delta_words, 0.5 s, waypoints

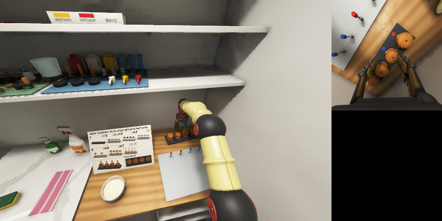R 133 703 694, 0 100 1, -80 -1 60, 66. Base. Camera 807, 0 57 82, 100 0 0

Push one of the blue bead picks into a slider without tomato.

R right 142 near 132 ccw 28 close 36 B500500500
